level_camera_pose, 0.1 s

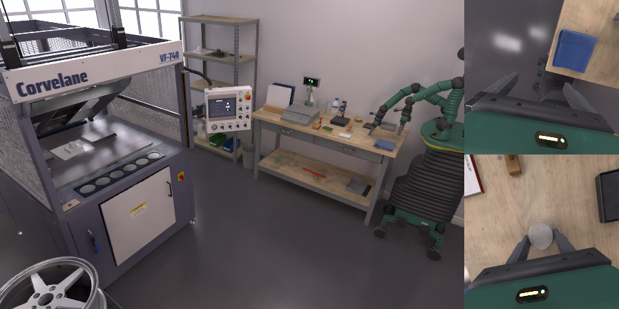R 1332 1245 2575, -17 98 12, 58 0 81, 56. L 1380 1053 2205, 0 100 0, 58 0 81, 110. Base. Camera 1276, 0 50 87, 100 0 0
R833811894483598512558500581056 L845763801500600500558500581110 B500500500

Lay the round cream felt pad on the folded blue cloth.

R833804893483598512558500581052
